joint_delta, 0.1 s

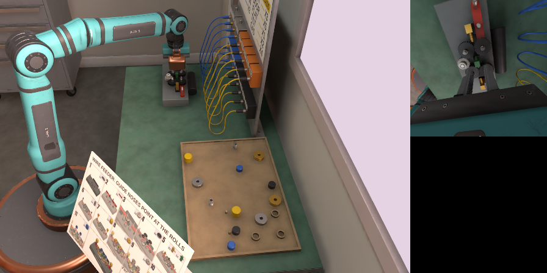R joints -12 3 98 0 79 122, 673 124 108, 0 0 -100, 94 -35 0, 25. Base. Camera 193 -1101 1018, 32 63 -71, 90 -44 2

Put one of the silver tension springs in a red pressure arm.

R544481508500512446502 B500500500
